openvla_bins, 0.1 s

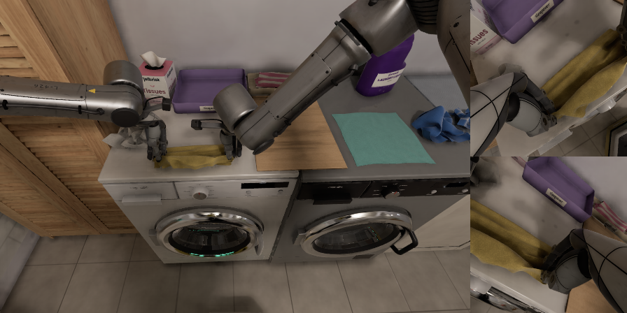R -15 -4 676, 0 80 61, 0 -61 80, 0, tips 18 48 132, 25 60 135, 6 59 134, -11 57 131. L -220 0 655, 0 94 34, 0 34 -94, 0, tips 18 -46 133, 25 -60 135, 6 -58 134, -11 -54 132. Base. Head 0 49. Camera 547, 0 -66 -76

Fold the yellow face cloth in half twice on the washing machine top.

127 128 129 130 128 128 0 128 128 128 128 128 128 128 128 128 128 128 128 128 129 129 132 128 128 0 128 128 128 128 128 128 128 128 128 128 128 128 128 128 128 128 128
